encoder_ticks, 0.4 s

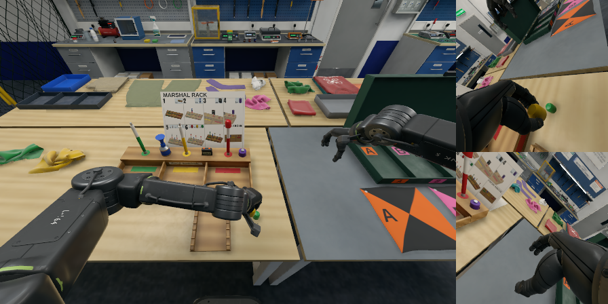R joints 108 74 -112 109 -111 54 -138, 536 -348 241, 0 0 -100, 100 1 0, 60, tips 12 3 104, 20 76 105, 5 75 105, -9 34 55, -18 32 50. L joints 66 21 -94 120 32 -72 63, 385 -76 119, 0 0 -100, -75 66 0, 17, tips 13 -22 105, 20 -53 106, 6 -50 105, -8 -36 47, -18 -35 43. Torso joints 767. Base. Head 0 45. Camera 135 -2 639, 71 0 -71, 0 -100 0
3274,2888,770,3284,786,2657,480,60,12,3,104,20,76,105,5,75,105,-9,34,55,-18,32,50,2799,2282,983,3412,2408,1227,2767,17,13,-22,105,20,-53,106,6,-50,105,-8,-36,47,-18,-35,43,767,0,0,2048,2048,2560

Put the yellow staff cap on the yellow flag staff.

3274,2889,770,3285,786,2658,479,61,13,3,104,20,76,105,5,76,105,-9,34,55,-18,32,50,2898,2392,1035,3388,2544,1254,2739,2,14,-32,102,19,-46,104,5,-46,103,-9,-36,47,-18,-35,43,767,0,0,2048,2048,2560
